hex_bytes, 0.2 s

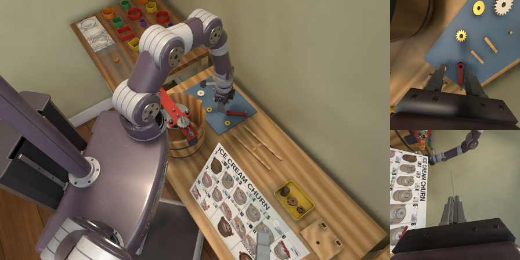R 111 683 102, 17 0 99, 0 -100 0, 3. L 58 985 713, 2 100 -2, 41 1 91, 47. Base. Camera 1078, -6 86 51, 100 8 0

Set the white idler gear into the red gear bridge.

800800800800800800FFDA6796B84D7F782F6E77EF800800800
